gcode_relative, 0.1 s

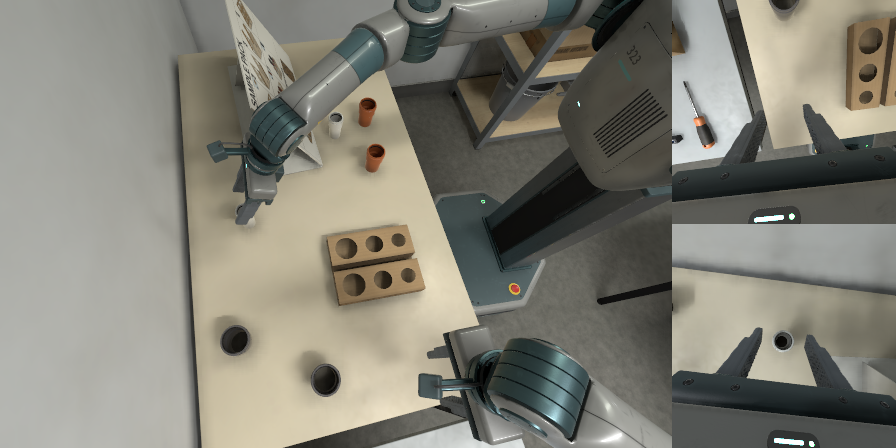R 882 15 110, 41 1 -91, 3 -100 0, 69. L 556 415 177, 0 0 -100, 3 -100 0, 61. Camera 765 365 779, -12 -38 -92, -99 15 6

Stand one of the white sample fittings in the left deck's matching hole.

T1 G91 G1 X0.6 Y-0.1 Z-10.5
